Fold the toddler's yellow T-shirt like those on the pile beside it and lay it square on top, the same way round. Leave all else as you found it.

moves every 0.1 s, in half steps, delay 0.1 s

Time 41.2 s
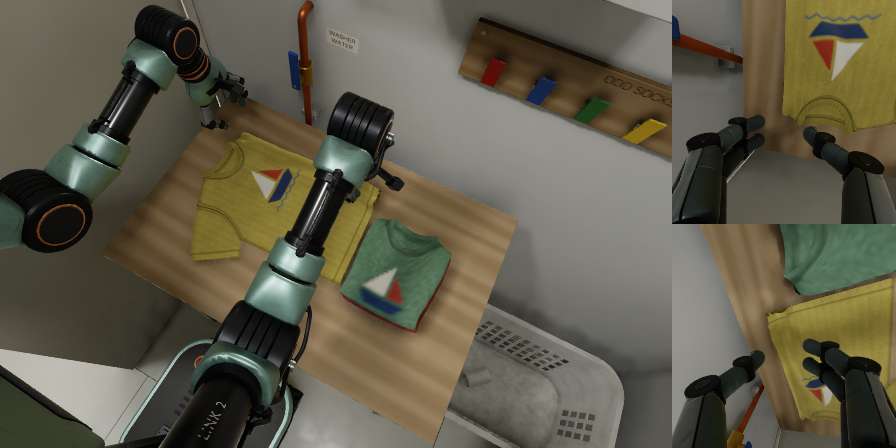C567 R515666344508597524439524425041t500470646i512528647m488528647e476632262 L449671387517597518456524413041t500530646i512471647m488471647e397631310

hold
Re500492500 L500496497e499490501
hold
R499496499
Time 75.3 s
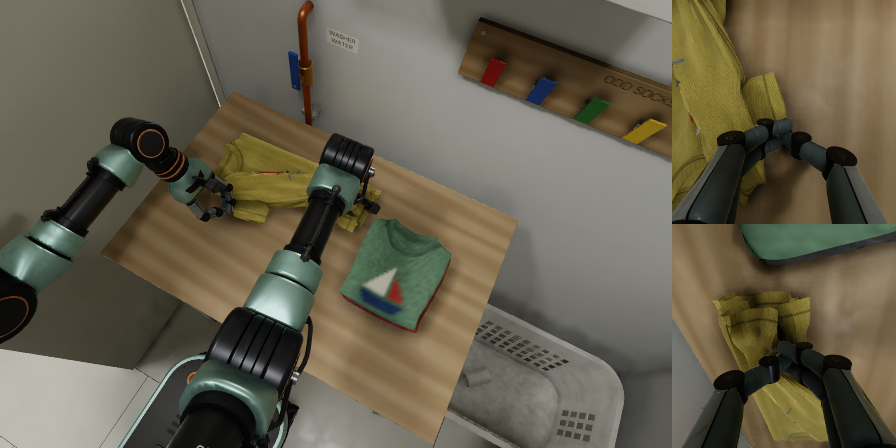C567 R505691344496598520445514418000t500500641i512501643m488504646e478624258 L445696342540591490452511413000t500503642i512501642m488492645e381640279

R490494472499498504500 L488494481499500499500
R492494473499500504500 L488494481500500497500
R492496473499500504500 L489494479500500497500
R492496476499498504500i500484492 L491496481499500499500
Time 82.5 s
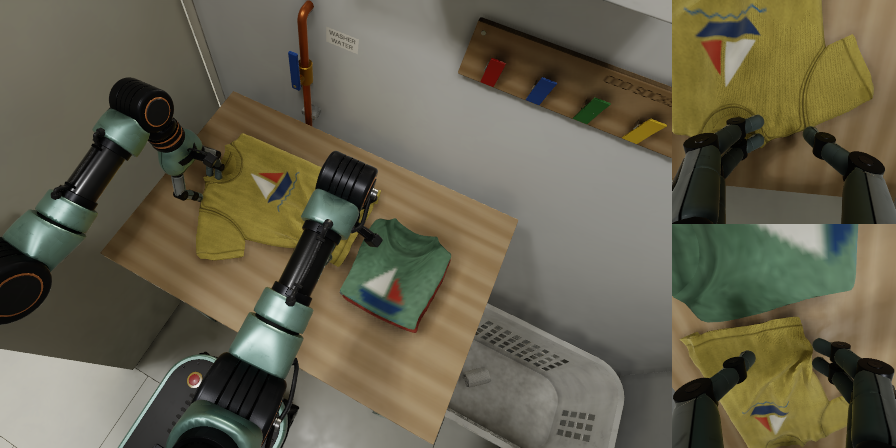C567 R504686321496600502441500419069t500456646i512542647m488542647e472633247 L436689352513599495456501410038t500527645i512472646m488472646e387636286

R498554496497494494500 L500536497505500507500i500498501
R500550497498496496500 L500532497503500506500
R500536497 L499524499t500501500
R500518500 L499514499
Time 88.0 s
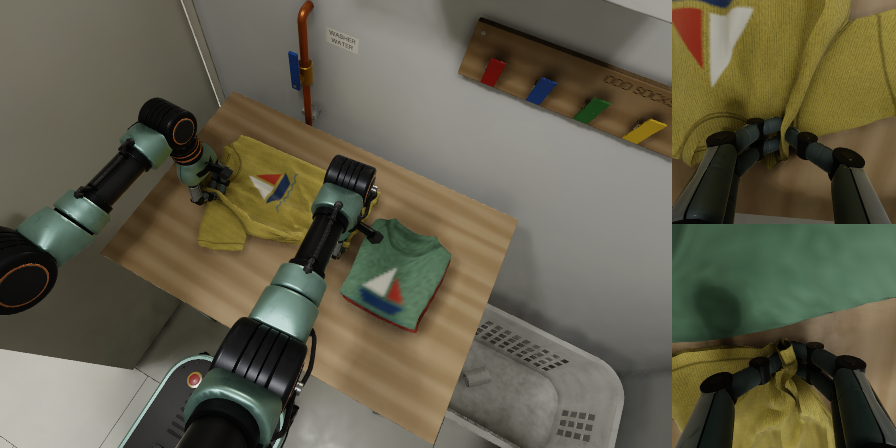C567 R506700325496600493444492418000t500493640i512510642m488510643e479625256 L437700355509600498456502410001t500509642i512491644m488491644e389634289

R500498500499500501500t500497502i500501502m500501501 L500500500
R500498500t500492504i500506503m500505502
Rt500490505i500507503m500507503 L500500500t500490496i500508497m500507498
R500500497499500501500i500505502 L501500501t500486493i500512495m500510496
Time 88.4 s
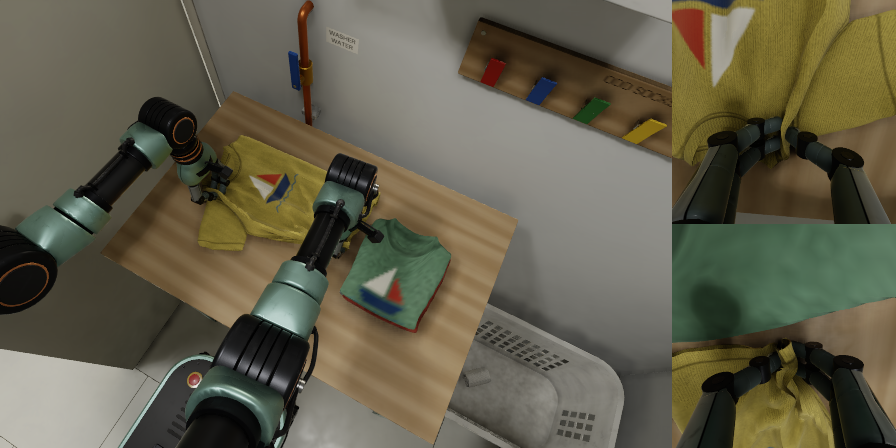C567 R506700325495600493444491418006t500489642i512513645m488513645e480624257 L437700355509600498456502410001t500509643i512491645m488492644e389634289

Rt500492504m500502501 Lt500485493m500511496
Rt500497502i500499500m500498500 Lt500481490i500516493m500514494
Rt500504499i500494498m500493498 L501500501
R499504499499500501500t500511496i500488496m500488496 Lt500478487i500519491m500517492
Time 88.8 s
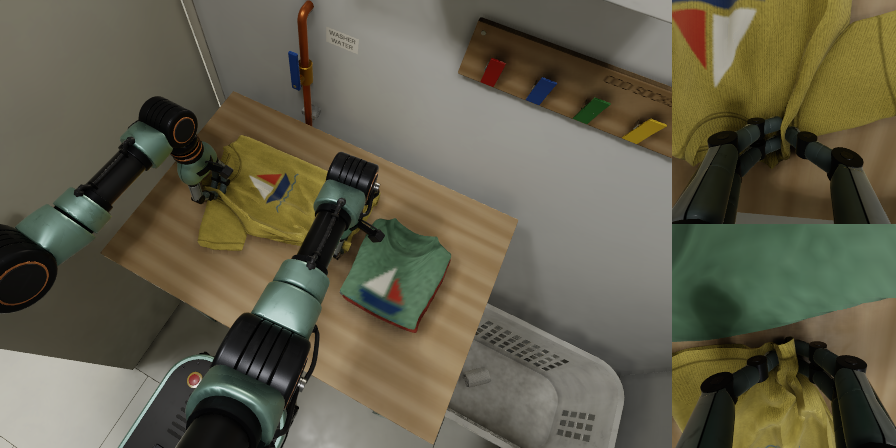C567 R506699325495600492444491418011t500488644i512515646m488515647e480624257 L438700355509600498456502410000t500509643i512491645m488492644e390634290

Rt500516493i500485494m500485494 L501502501t500477486i500520490
Rt500516492i500486494m500486494 Lm500518491
R500500497497500500500t500513494i500489496m500488495 L500500500
Rt500514493i500488496m500487495
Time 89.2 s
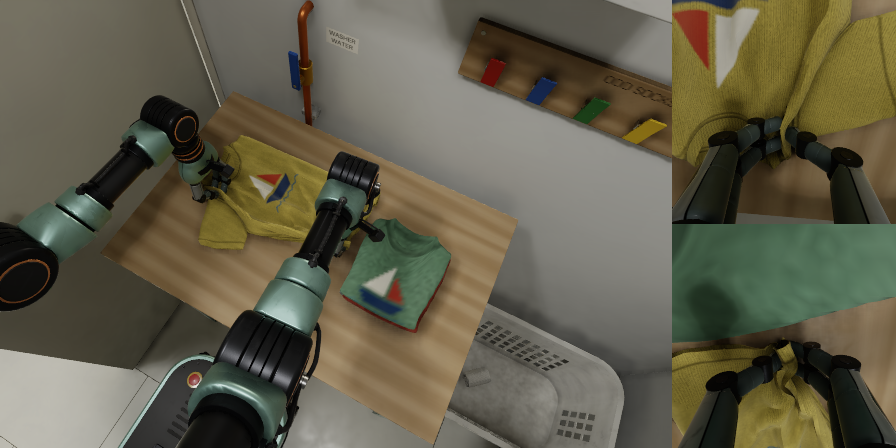C567 R506700325494599491444490418000t500493642i512508644m488509645e481623258 L438700356509600498456502410000t500509643i512491645m488493644e390634290

hold
Rt500519489i500484492m500483492
Ri500484492
R500500497499500501500t500521488i500482491m500481491
Rt500521487
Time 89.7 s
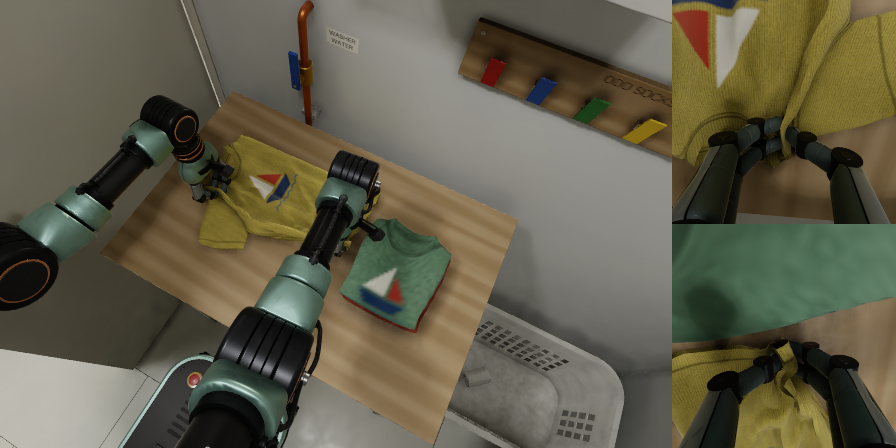C567 R506700325494599490444488418000t500494642i512508644m488509645e481622259 L438700356509600498456502410000t500509643i512491645m488493644e390634290

hold
R499500499t500521487
hold
Rm500481490
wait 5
R502492504504500498500 L502492507503500500500
R505482510506500497500 L505482513504500498500
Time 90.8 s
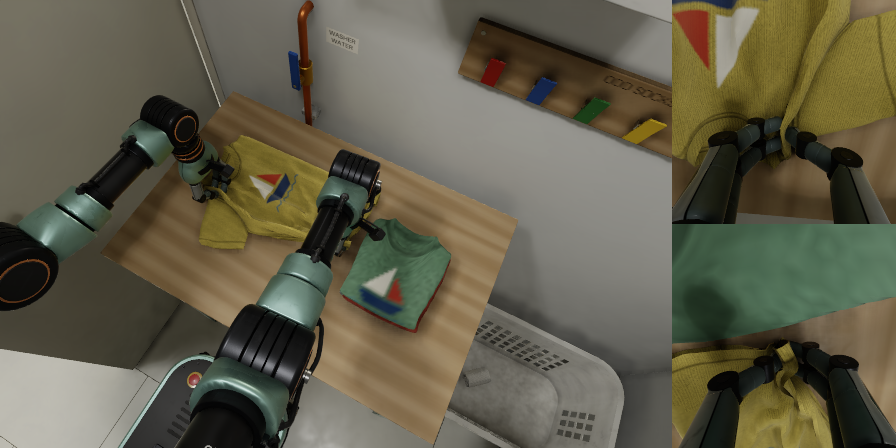C567 R507700325493599490444488418000t500494642i512508644m488509645e481622259 L438700356509600498456502410000t500509643i512491645m488493644e390633291

R506476514507500495500 L508476518506500497500
R508472515508500494500 L508474518
R508474512510500495500 L506474517504500498500
R508474512510502495500 L506474514506500497500
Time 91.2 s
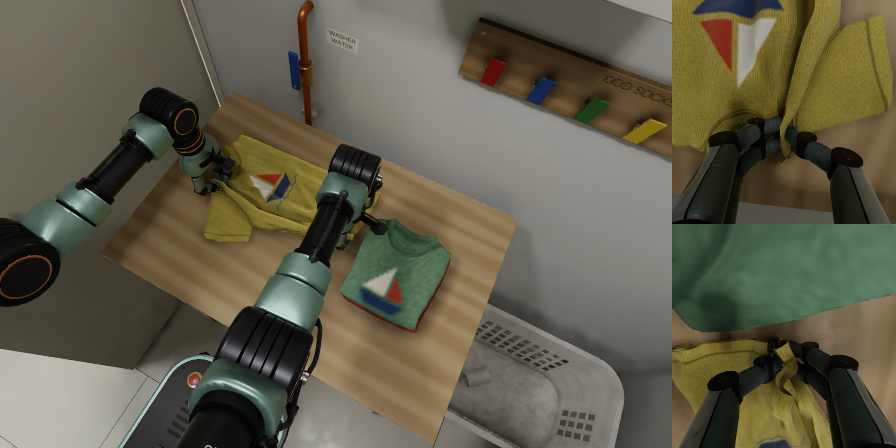C567 R508695328497600495444494417000t500494642i512507644m488509645e480623258 L440695360510600501456505410000t500509643i512491645m488492644e391632292

R508474512507502495500 L506476514506500497500
R506474514507500495500 L508476515504500498500
R506476514508500497500 L506476517504500498500
R506476514508500497500 L506476517504500498500
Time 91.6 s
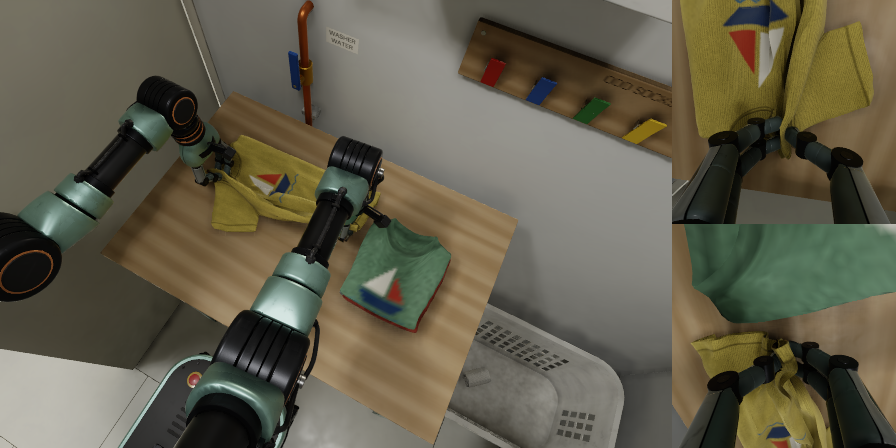C567 R510690332500600501443501418000t500494642i512507644m488509645e480624258 L441690364511599504456509410000t500509643i512491645m488492644e392631294

R506476514508500494500 L505474515506500497500
R506474514508500494500 L508474515
R505476513507502495500 L506476514504500498500
R506476511508502497500 L506478514504500498500
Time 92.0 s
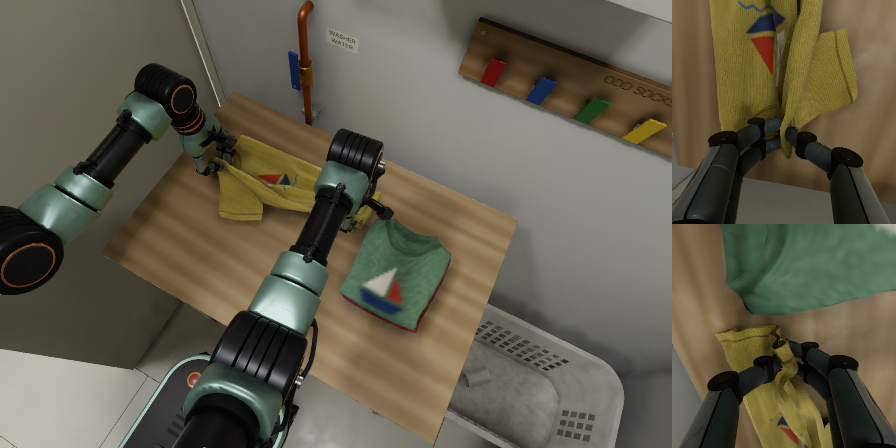C567 R512686335503600506443507418000t500494642i512507644m488509645e479624258 L443686367513599507456512411000t500509643i512491645m488492644e393630296

R505484507 L503484508
hold
hold
hold
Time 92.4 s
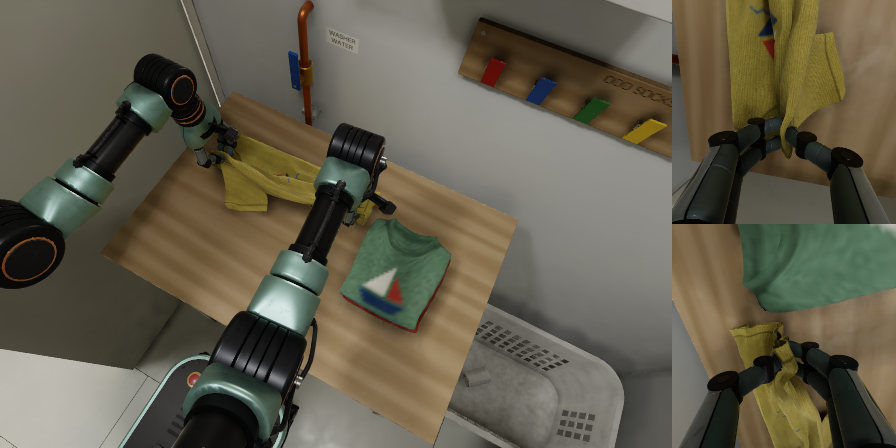C567 R513683337504599509443510419000t500494642i512507644m488509645e479624257 L444683369514599509457514411000t500509643i512491645m488492644e393629296

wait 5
R502492504503500497500 L503488506504500498500
R506486511504500496500 L506480514506500497500
R508482515506500497500 L508476518506500497500
R509482514506500497500m500481491 L508478518506500497500
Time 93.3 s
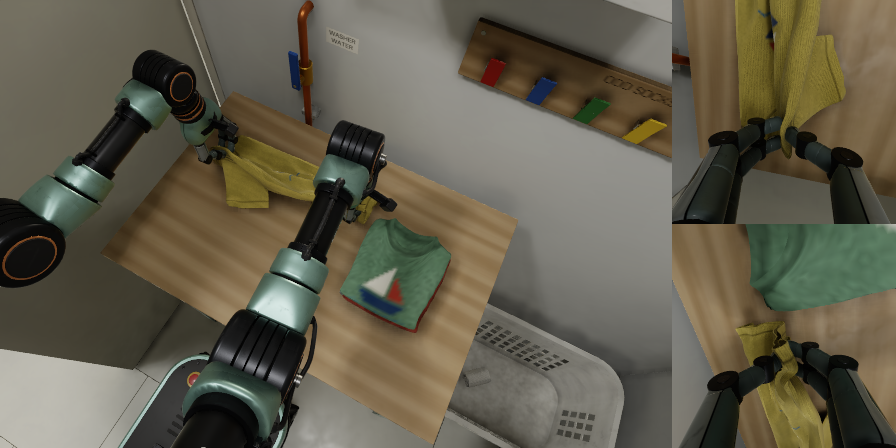C567 R514681339506599512443513419000t500494642i512507644m488509645e479623258 L445681372515598511457517411000t500509643i512491645m488492645e393628298

R509482514506500497500 L509478517506500497500
R509482514506500497500 L509476517506500497500
R509482514506500497500 L508476518506500497500
R509482514504500496500 L508476518506500497500t500477486
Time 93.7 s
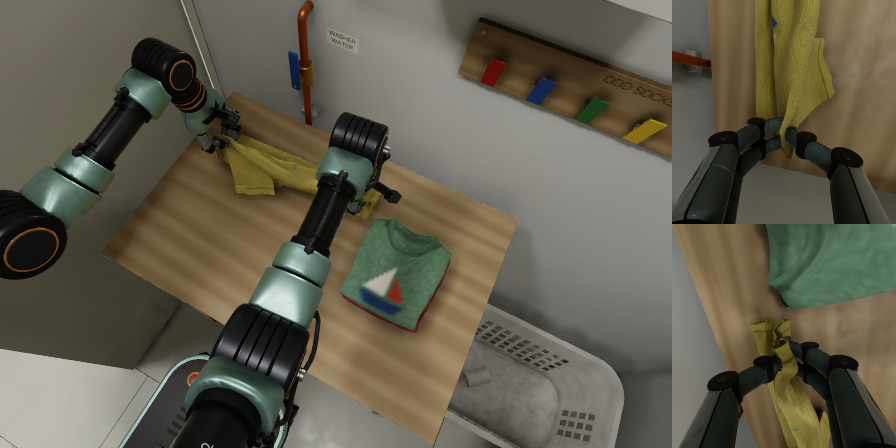C567 R516678342508598515443517419000t500494642i512507644m488508645e480622260 L447676376517597515457521412000t500509643i512491645m488492645e394627300

R508482512504500496500 L508478518506500497500
R508482512507500495500 L508476518507500498500
R508484512507500495500 L508476518507500498500
R508484512506500497500 L509476517506500497500
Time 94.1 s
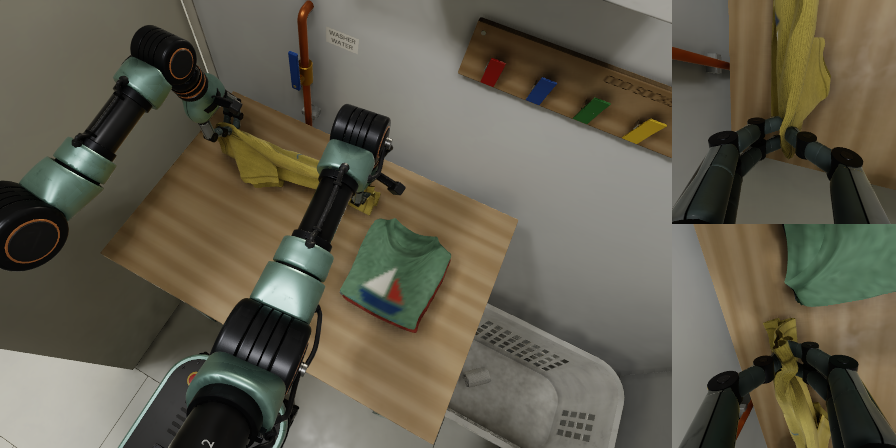C567 R518675345512598519444522420000t500494642i512507644m488508645e480621261 L449672380519596519458525413000t500509643i512491645m488492645e395625302

R508482515506500497500 L509476517506500497500
R509482514506500497500 L508476518506500497500
R508482512506500497500 L509478517506500497500
R508484512506500497500 L508478515506500497500
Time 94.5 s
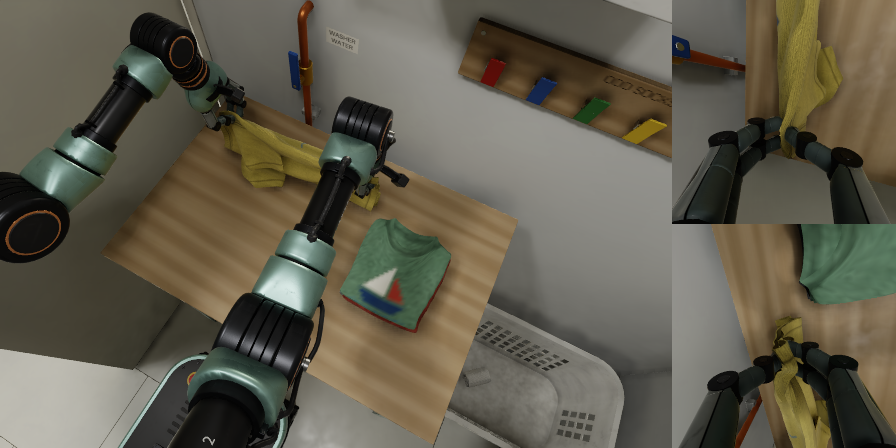C567 R520672349514597522444526421000t500494642i512507644m488508645e481619262 L451667384521595523458530414000t500509643i512491645m488492645e396623304

R505490507 L503486508
hold
R500496497 L499496499
hold
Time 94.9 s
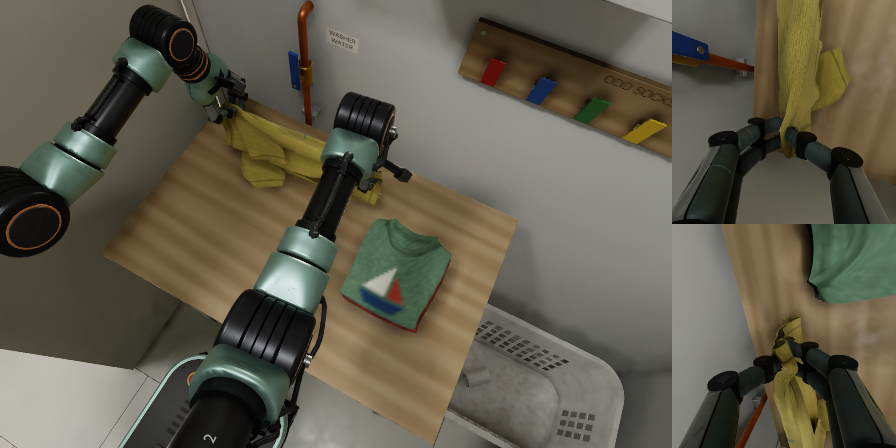C567 R521671350514596524445527421000t500494642i512507644m488508645e482618262 L452666386521595524458531414000t500509643i512491645m488492645e397622305

hold
hold
hold
hold
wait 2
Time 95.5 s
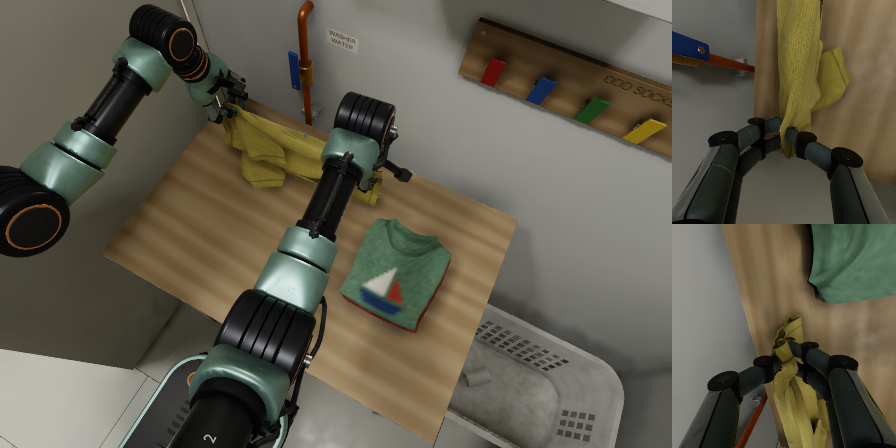C567 R521671350514596524445528421000t500494642i512507644m488508645e482618262 L452666386521595524459531414000t500509643i512491645m488492645e397622305

hold
hold
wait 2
L499500499
R498504496 L499508499
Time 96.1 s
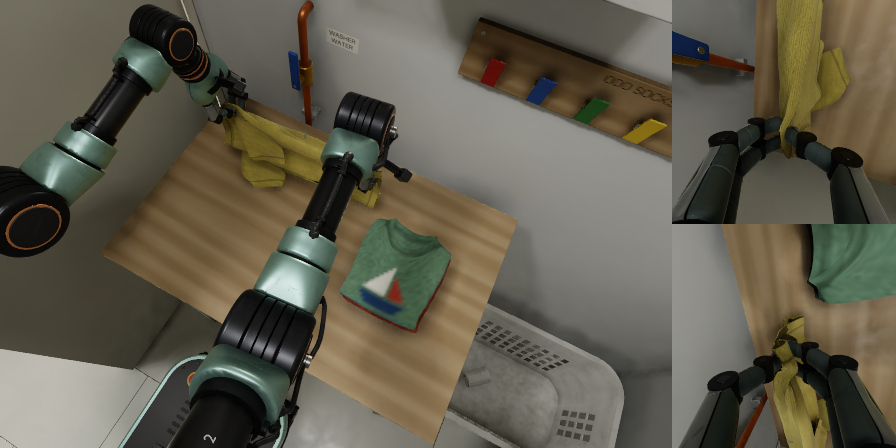C567 R521671350514596524445528421000t500494642i512507644m488508645e482618262 L452666386521595524458531414000t500509643i512491645m488492645e397622305

R497508494 L500516500501500499500
R497512494501502501500 L500522500503502497500
R495512493 L497522497501502496500
R494510486503502503500 L492516488501500496500
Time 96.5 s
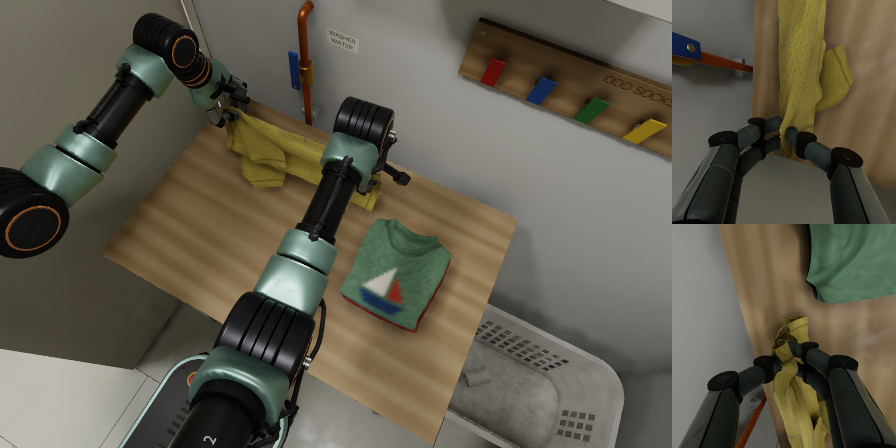C567 R521674349514596524444527422000t500494642i512507644m488508645e481619262 L452670386523594524458532415000t500508643i512491645m488492645e396623304

R491508481 L488510478501500496500
R489508476503500503500 L486506471
R488508475 L485506470500502497500
R489508476500502503500 L486508471500502497500
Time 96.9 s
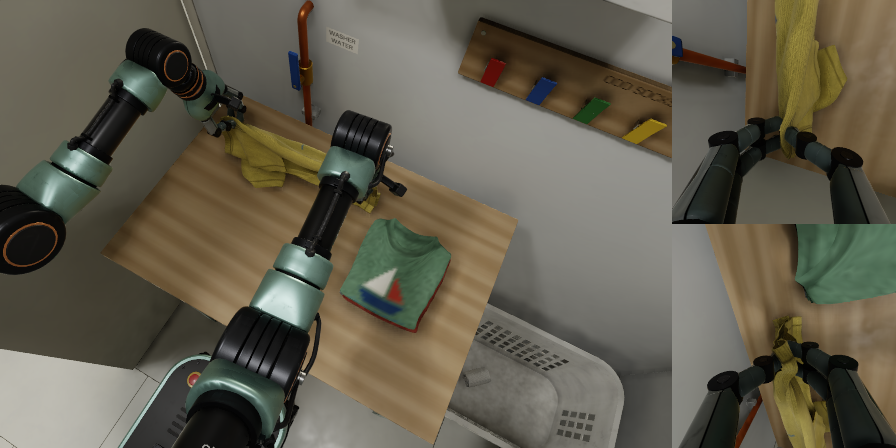C567 R518676345512596526443528423000t500494642i512507644m488508645e479624257 L450672381526593525459534415000t500508643i512491645m488492645e393628299

R488508478500502503500 L485510472500502497500
R488512478503500503500 L486514474500502497500
R488516478503500503500 L486518474500500497500
R488514478 L488518475500500497500
